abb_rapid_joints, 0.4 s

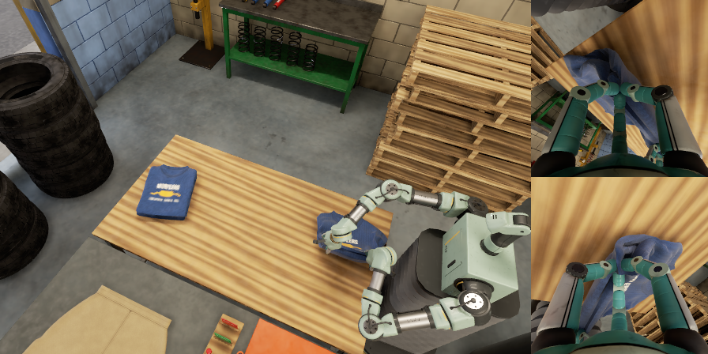R joints 96 -3 -116 65 -111 92 -50, 573 11 134, 10 -20 -98, -1 -98 20, 4, tips 0 -10 143, 9 5 143, -9 4 142. L joints 61 28 -72 129 -143 105 150, 356 9 133, 0 -37 -93, 0 93 -37, 3, tips 0 10 142, 8 -4 142, -8 -4 143. Torso joints 405. Base. Camera 681 802 1604, 18 -58 -80, -94 -34 4
T_ROB_R: MoveAbsJ [96.2,-3.4,-115.6,65.1,-110.6,92.3,-50.2], vmax, fine, tool0;
T_ROB_R: g_MoveTo 3.7;
T_ROB_R: Set_thumb [0.0,-10.0,142.8];
T_ROB_R: Set_index [8.9,4.7,143.2];
T_ROB_R: Set_middle [-8.7,3.8,142.1];
T_ROB_L: MoveAbsJ [61.1,27.9,-71.5,128.8,-142.9,105.3,150.1], vmax, fine, tool0;
T_ROB_L: g_MoveTo 2.6;
T_ROB_L: Set_thumb [0.0,9.8,142.5];
T_ROB_L: Set_index [7.6,-4.4,142.4];
T_ROB_L: Set_middle [-8.3,-4.4,142.7];
Set_torso [405.0];
Set_base [0.0,0.0,0.0];

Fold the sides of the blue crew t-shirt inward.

T_ROB_R: MoveAbsJ [90.7,-9.7,-116.4,57.4,-112.7,89.0,-47.8], vmax, fine, tool0;
T_ROB_R: g_MoveTo 27.9;
T_ROB_R: Set_thumb [0.0,14.2,125.9];
T_ROB_R: Set_index [-23.0,-13.2,113.1];
T_ROB_R: Set_middle [21.8,-13.0,114.3];
T_ROB_L: MoveAbsJ [55.4,35.0,-72.5,128.7,-144.1,100.0,145.4], vmax, fine, tool0;
T_ROB_L: g_MoveTo 26.9;
T_ROB_L: Set_thumb [0.0,-13.6,126.3];
T_ROB_L: Set_index [-22.1,12.4,114.3];
T_ROB_L: Set_middle [22.2,13.2,114.0];
Set_base [0.0,0.1,0.0];
